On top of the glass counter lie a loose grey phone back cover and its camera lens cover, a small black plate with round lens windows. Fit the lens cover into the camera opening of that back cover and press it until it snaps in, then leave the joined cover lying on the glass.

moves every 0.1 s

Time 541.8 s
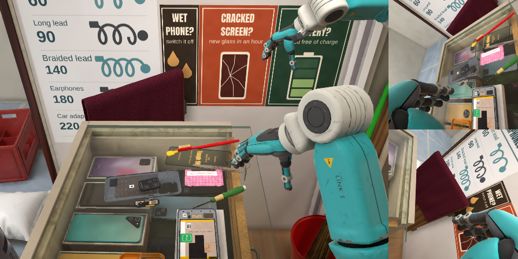C536 R551586435500600500430500571063t510492581i514569582m503570583r492570580l481569568e615559438 L530589348500600500571500429063t510508581i514431582m503430583r492430580l481431568e559593304

R502500500 L502499500
R502502500 L502502500e498504502
R502509500e498510500 L502509500e496514505
R502518500e498518500 L502517500e495523508
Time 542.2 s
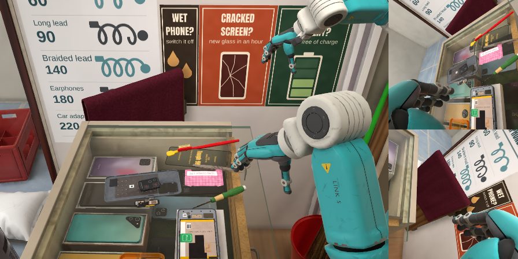C536 R551589435500600500430500571063t510492581i514569582m503570583r492570580l481569568e615560438 L530592348500600500570500429063t510508581i514431582m503430583r492430580l481431568e558596305

R502524500e498524501 L501524500e496529508
R502527500e498526502 L501527500e497532508
R502525500e498524502 L502524500e497529507
R502520500e498521501 L503520500e496524506
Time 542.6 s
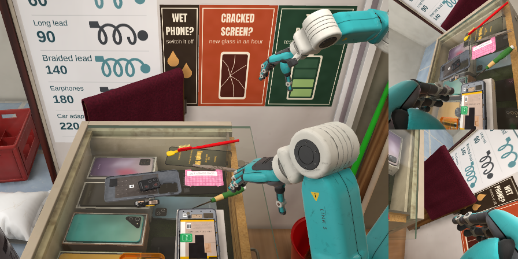C536 R551600435500600500430500571063t510492581i514569582m503570583r492570580l481569568e615570439 L530603348500600500570500429063t510508581i514431582m503430583r492430580l481431568e557609309

R502516499e498520500 L502516500e495521506
R503510499e498516499 L502510499e493515505
hold
hold
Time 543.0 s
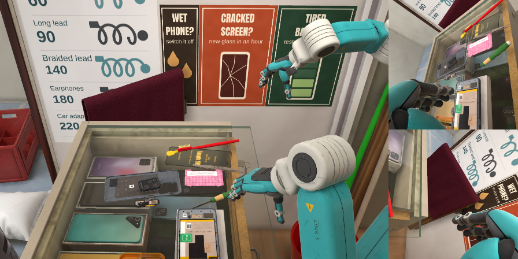C536 R551603435500600500430500571063t510492581i514569582m503570583r492570580l481569568e615576439 L530606348500600500570500429063t510508581i514431582m503430583r492430580l481431568e555615310

hold
hold
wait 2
Li499500500m500508501r500504501l500501500
Li497500499m500528492r500522499l501512504
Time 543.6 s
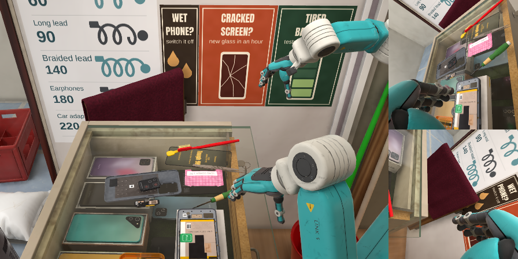C536 R551603435500600500430500571063t510492581i514569582m503570583r492570580l481569568e615576439 L530607348500600500570500429063t510508581i514431582m503432583r492431580l481432568e555615310

Lt500500498i497500498m501538476r501540483l503532500
Li497500498m501528470r502536469l505540483
Lm501513477r502519467l503528470
Ll501510474
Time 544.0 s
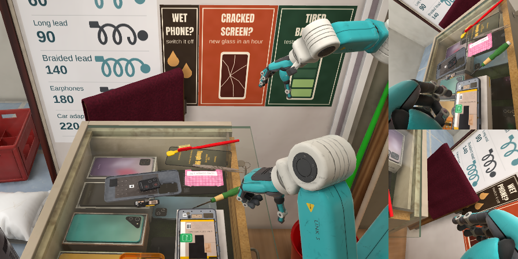C536 R551603435500600500430500571063t510492581i514569582m503570583r492570580l481569568e615576439 L530607348500600500570500429047t510507580i510431580m504470554r493473552l486474553e555615310

Lm500501495l500500488
Lr500500497l501500496
L499501502503499501500t500497498i500504497l501500498
L493505507510496503500t500495497l500500498e508508497
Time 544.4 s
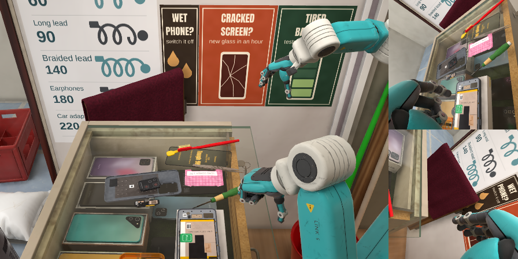C536 R551603435500600500430500571063t510492581i514569582m503570583r492570580l481569568e615576439 L529607348500600501571501429045t510507579i510432580m504471549r494473544l486474540e555616311

L487510513515494505500t500496496i500504496e512513496
L481514518517493506500t500496496i500503496
L478515522518492505500t500492501i500508500m500500499
L476516523518493504500t500499499i500501498
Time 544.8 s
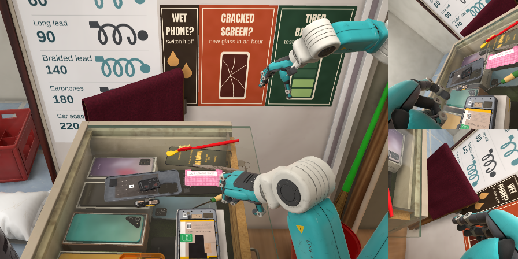C536 R551603435500600500430500571063t510492581i514569582m503570583r492570580l481569568e615576439 L521612356492597524577522440035t510500575i510439575m504471549r494473544l486474539e560623311

L475516524516491503500t500500498i500499499
L475515524512488500500t500502498
L475513525508485497500m500500501
L474511526505484494500
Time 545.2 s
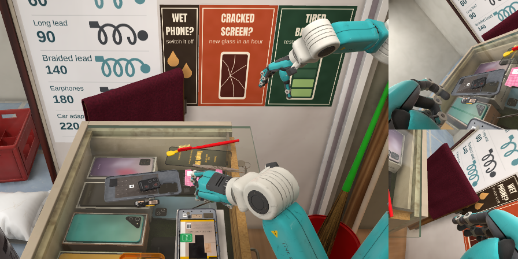C536 R551603435500600500430500571063t510492581i514569582m503570583r492570580l481569568e615576439 L509619367486591540585531458036t510500574i510438574m504471549r494473544l486474539e559627316

L474509526503483493500
L473508526502483493500
L473507526502483493500
L473507526503483493500
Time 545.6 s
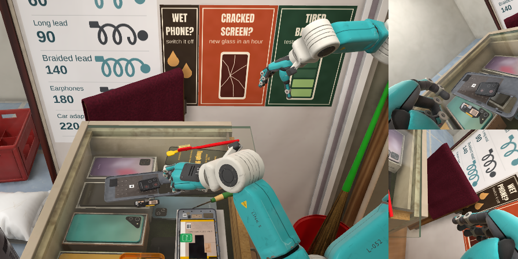C536 R551604435500600500430500571063t510492581i514569582m503570583r492570580l481569568e615576439 L497623378487591540596522481036t510500574i510438574m504471549r494473544l486474539e550623325

L473506526503483494500
L473506527502483494500
L474508526502484493500
L475512525503484493500
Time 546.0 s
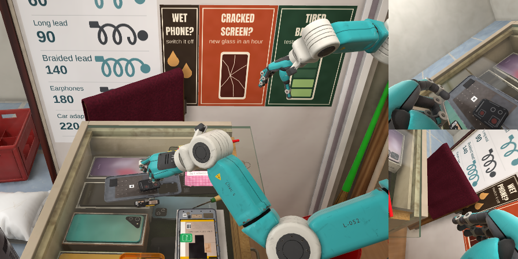C536 R551604435500600500430500571063t510492581i514569582m503570583r492570580l481569568e615576439 L485627389486591540599513505036t510500574i510438574m504471549r494473544l486474539e544621342

L480517520503483493500
L489521512502483493500
L497522505502486494500
L501519501501490496500
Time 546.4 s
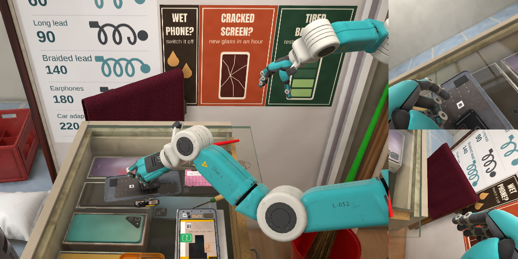C536 R551604435500600500430500571063t510492581i514569582m503570583r492570580l481569568e615576439 L479635395486591540596502528036t510500574i510438574m504471549r494473544l486474539e544618354

L502512499501494498500
L503505499
hold
hold
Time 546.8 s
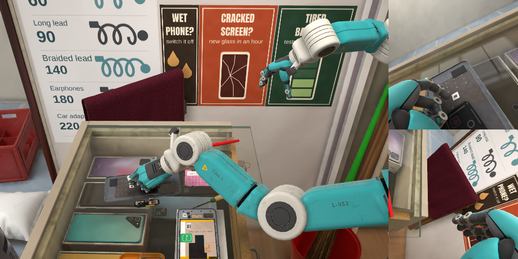C536 R551604435500600500430500571063t510492581i514569582m503570583r492570580l481569568e615576439 L479639395486591540595500533036t510500574i510438574m504471549r494473544l486474539e544619355

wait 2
L503498499
L504498498
L504498498
L504498499
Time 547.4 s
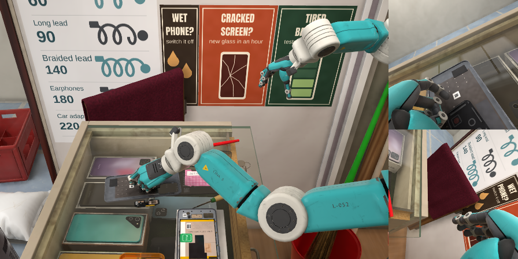C536 R551604435500600500430500571063t510492581i514569582m503570583r492570580l481569568e615576439 L479639395486590540595500533036t510500574i510438574m504471549r494473544l486474539e544619355

hold
hold
hold
L502501500
L502503500
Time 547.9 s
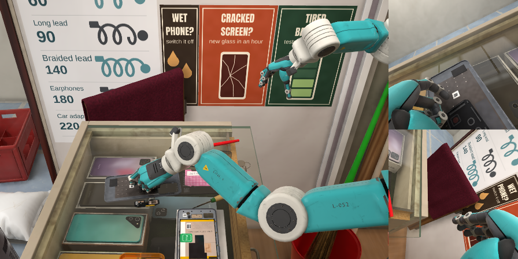C536 R551604435500600500430500571063t510492581i514569582m503570583r492570580l481569568e615576439 L479639395486590540595500533036t510500574i510438574m504471549r494473544l486474539e545619355

L502504500500500499500
L502504500
L502503500
L502503499
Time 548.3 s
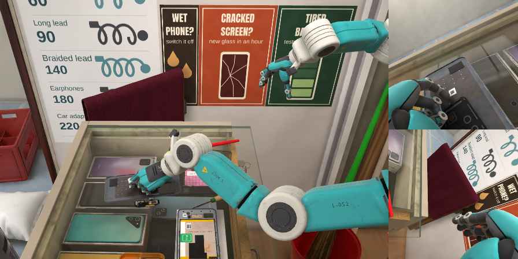C536 R551604435500600500430500571063t510492581i514569582m503570583r492570580l481569568e615576439 L479641395487591540595499533036t510500574i510438574m504471549r494473544l486474539e545619355

L503503499
L503503499
L502498500
L502498500t499500500i499501500
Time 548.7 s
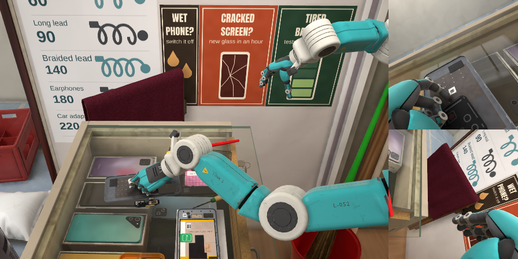C536 R551604435500600500430500571063t510492581i514569582m503570583r492570580l481569568e615576439 L479641395487591540595499532036t511500574i510438574m504471549r494473544l486474539e545619356

Lt499500500
hold
hold
hold
Lt500494498i501505498
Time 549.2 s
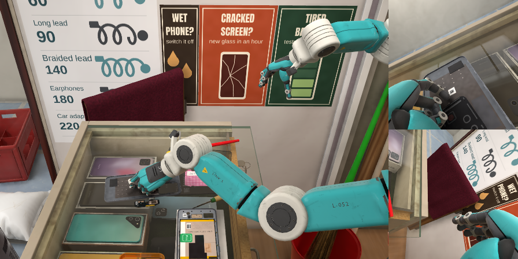C536 R551603435500600500430500571063t510492581i514569582m503570583r492570580l481569568e615576439 L479641395487591540595499533036t510500574i510438574m504471549r494473544l486474539e545620355

hold
Li500505499
Lt500495499i500505500
Lt500496500i500505500
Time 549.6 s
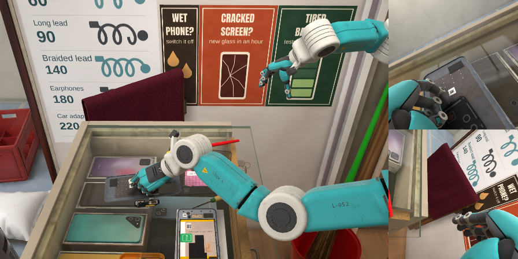C536 R551604435500600500430500571063t510492581i514569582m503570583r492570580l481569568e615576439 L479641395487591540595499533026t510494572i510445573m504471549r494473544l486474539e545620355

Li500505500
Lt500499500i500503500
Lt500496500i501505499m501500498r500500498l500500499
L503500499l500500498
Lm500500498
Li500505499m500500498r500500498
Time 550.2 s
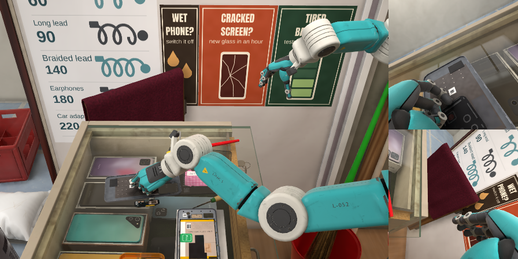C536 R551603435500600500430500571063t510492581i514569582m503570583r492570580l481569568e615576439 L479641395487591540595499533024t511493572i511447573m504471547r494473541l486474537e545620355

Lt499495499m500500498l501500498
Lm500500498r500500498
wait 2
L502495499
L502490499500501500500
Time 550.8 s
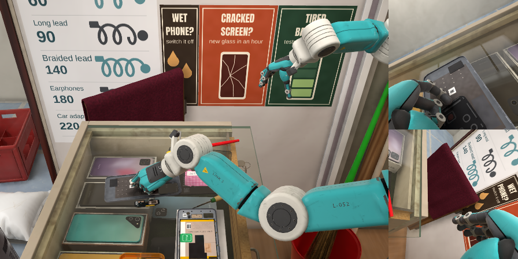C536 R551604435500600500430500571063t510492581i514569582m503570583r492570580l481569568e615576439 L479641395487591540595499533024t510492572i510446573m504471545r494473539l486474536e545619355

L502486496500503501500
L501484490500505501500
L499488477500505500500
L497494465500505500500
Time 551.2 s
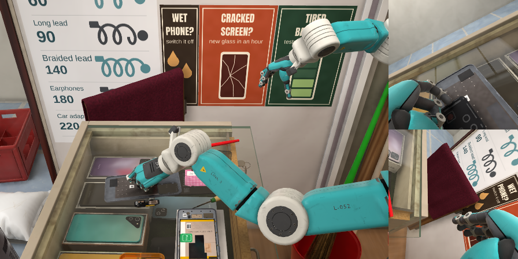C536 R551604435500600500430500571063t510492581i514569582m503570583r492570580l481569568e615576439 L478636391489591541596500527024t510492572i510446573m504471545r494473539l486474536e544619351

L495498456500506500500
L494499451500506500500
L494499452499505500500
L495499456499505501500
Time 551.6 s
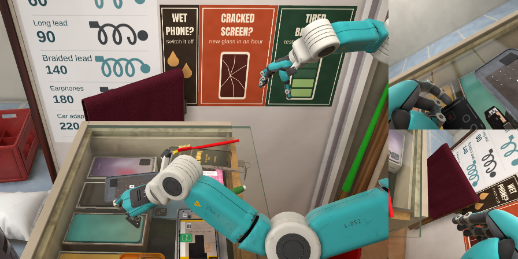C536 R551603435500600500430500571063t510492581i514569582m503570583r492570580l481569568e615576439 L475635371492591541598500519024t510492572i510446573m504471545r494473539l486474536e543619338

L497504467500505501500
L499510479500505500500
L501512491
L502511497500502500500
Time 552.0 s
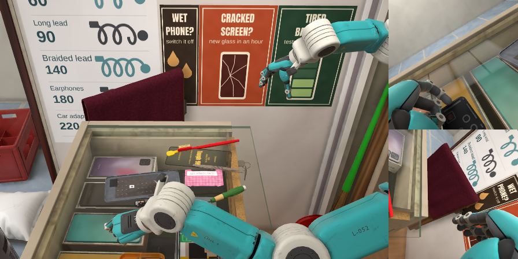C536 R551603435500600500430500571063t510492581i514569582m503570583r492570580l481569568e615576439 L474639361495591541599500513024t510492572i510446573m504471545r494473539l486474536e544618333

L503506500
L503502500
hold
hold
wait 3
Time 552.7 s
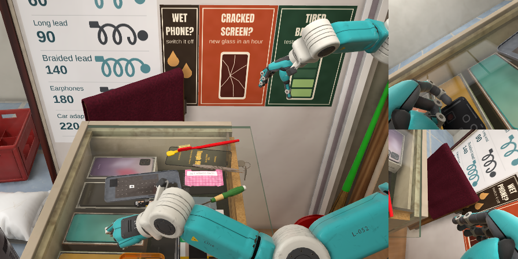C536 R551604435500600500430500571063t510492581i514569582m503570583r492570580l481569568e615576439 L474641361495591542599500512024t510492572i510446573m504471545r494473539l486474536e545619333

L502499501
hold
hold
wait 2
L503500500
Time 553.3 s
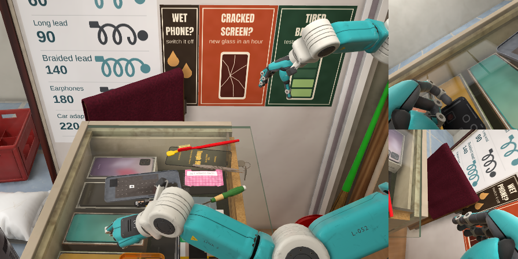C536 R551604435500600500430500571063t510492581i514569582m503570583r492570580l481569568e615576439 L473641362495591542599500512024t510492572i510446573m504471545r494473539l486474536e544619333

L503502500
L503503499
L503502499
L502499500
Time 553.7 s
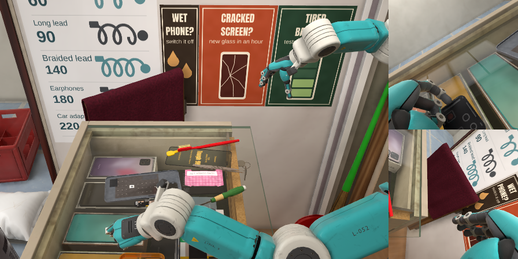C536 R551603435500600500430500571063t510492581i514569582m503570583r492570580l481569568e615576439 L473642362495591542599501511024t511492572i510446573m504471545r494473539l486474536e545619333

hold
hold
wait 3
L503499499t500498500i501504500m500500499
Lt500499500i500501500
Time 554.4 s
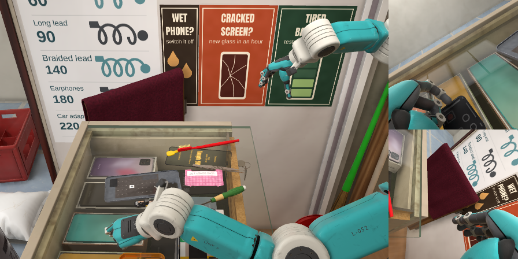C536 R551604435500600500430500571063t510492581i514569582m503570583r492570580l481569568e615576439 L473641362495591542599500512024t510492572i510446573m504471545r494473539l486474536e545619334

Lt500501500i500499500m500500501
L503499500t500503500i500496500m500500501
Lt500506501i500494500
Lt500505501
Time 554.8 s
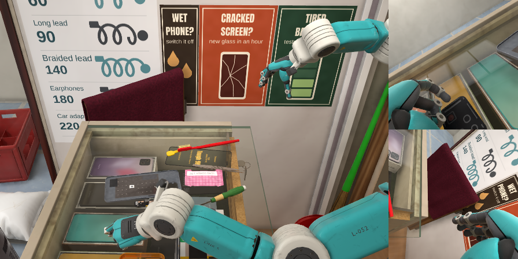C536 R551603435500600500430500571063t510492581i514569582m503570583r492570580l481569568e615576439 L473641361495591542599500512029t511496573i510441573m504471545r494473539l486474536e545619333

hold
hold
L503498500m500500502r500500501l500500502
L503496500m500500503r500500503
L503493500l500500502
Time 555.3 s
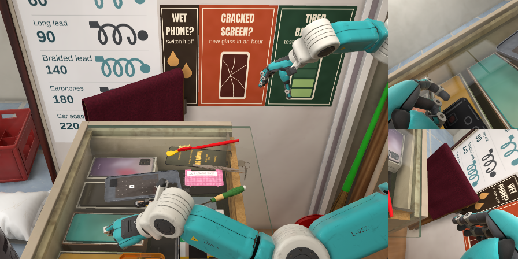C536 R551604435500600500430500571063t510492581i514569582m503570583r492570580l481569568e615576439 L473641362495591542599500512032t511498573i510440573m504471547r494473541l486474537e545619333

L503489500m500500502l500500502
L503489499r500500501
L503493499t500501499r500500501
hold
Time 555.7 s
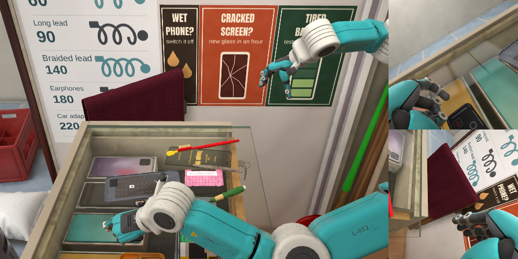C536 R551603435500600500430500571063t510492581i514569582m503570583r492570580l481569568e615576439 L474638361495591542599500512033t511498573i510440573m504471549r494473543l486474539e544618333

L502498500
hold
hold
L503490500499499500500t499494500i500507500
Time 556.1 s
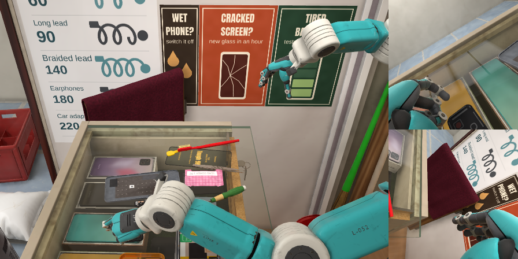C536 R551604435500600500430500571063t510492581i514569582m503570583r492570580l481569568e615576439 L473637362495591542599500512033t511499572i510440573m504471549r494473543l486474539e544618333

L505481503497497500500t500488500i500512500
L513480516496495501500i501512500
L521486529496495501500t501490500i501512500
L526492538497496500500t501493500i501505500
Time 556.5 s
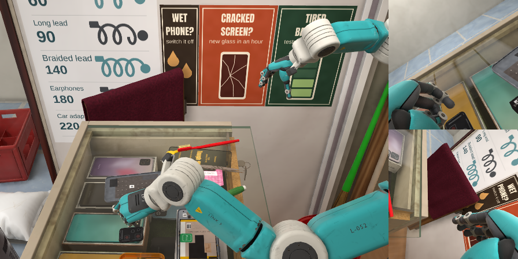C536 R551603435500600500430500571063t510492581i514569582m503570583r492570580l481569568e615576439 L477631368492593537599502517015t511487572i511454573m504471549r494473543l486474539e544618335

L528497543497496500500i501504500
L529498544497496500500t500499500i500502500
L529499544496496500500t500499500
L529501543496496500500t500498500
